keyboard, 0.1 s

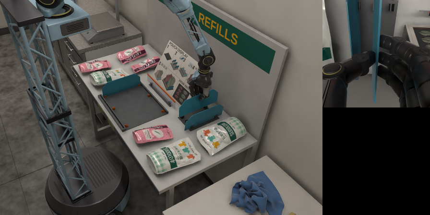R 227 1115 1385, -3 100 5, -51 -6 86, 0, tips 0 -11 175, 30 9 178, 0 9 177, -30 10 178. Camera 1301, 0 66 75, 100 0 0

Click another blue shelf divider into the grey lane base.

> a21 r1 s9
